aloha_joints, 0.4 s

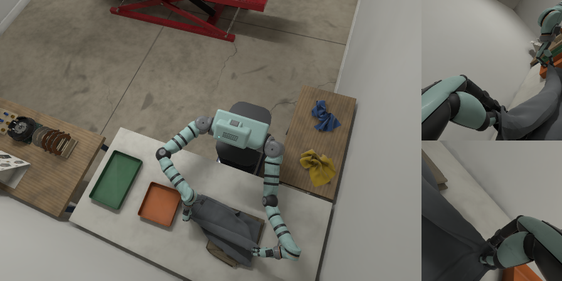R joints 106 55 -78 94 -146 82 -133, 675 -115 77, 9 0 -100, 100 0 9, 0, tips 13 32 105, 18 43 105, 3 41 105. L joints 84 26 56 55 100 -138 -7, 699 298 155, 22 -61 -76, -46 62 -63, 0, tips 10 -33 104, 18 -41 105, 4 -39 104. Torso joints 112. Base. Camera 643 181 1580, -30 -22 -93, -37 92 -10
[1.469, 0.450, 0.978, 0.958, 1.746, -2.409, -0.120, 0.00, 0.010, -0.033, 0.104, 0.018, -0.041, 0.105, 0.004, -0.039, 0.104, 1.842, 0.960, -1.354, 1.643, -2.548, 1.428, -2.316, 0.00, 0.013, 0.032, 0.105, 0.018, 0.043, 0.105, 0.003, 0.041, 0.105, 0.112, 0.000, 0.000, 0.000]

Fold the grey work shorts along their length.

[1.477, 0.458, 0.971, 0.960, 1.757, -2.414, -0.102, 0.00, 0.018, -0.068, 0.085, 0.014, -0.017, 0.091, 0.004, -0.029, 0.098, 1.850, 0.963, -1.354, 1.646, -2.542, 1.435, -2.320, 0.00, 0.018, 0.069, 0.084, 0.016, 0.022, 0.093, 0.004, 0.030, 0.098, 0.112, 0.000, 0.000, 0.000]
